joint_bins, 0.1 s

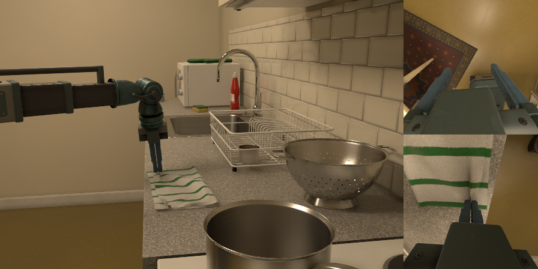R joints 65 92 92 8 -82 116, 343 -718 18, 18 -8 -98, 3 100 -7, 2. L joints 0 202 139 0 -90 0, 794 168 14, 0 0 -100, 0 -100 0, 80. Torso joints 673. Camera -756 -702 361, 97 -13 -22, -14 -99 -1

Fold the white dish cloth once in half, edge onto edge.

128 129 129 128 126 129 0 128 128 128 128 128 128 255 128
